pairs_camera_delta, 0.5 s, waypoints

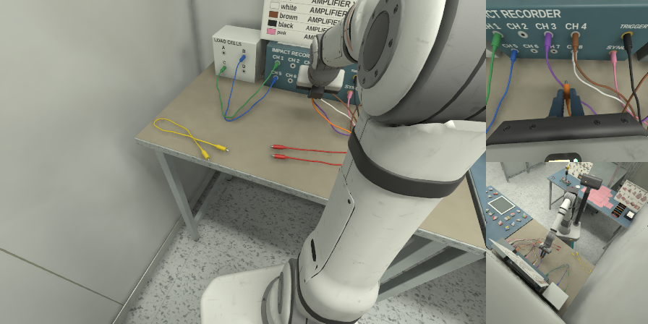R 214 -206 696, 15 10 98, 97 19 -17, 11. Base. Head -10 49. Camera 475, 0 -65 -76

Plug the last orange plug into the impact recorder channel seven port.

position x=-2 y=-24 z=+58 rotation rx=+1.5 ry=+4.9 rz=+5.4 grip=-11 | base forward=-1 left=+0 turn_left=+0.0
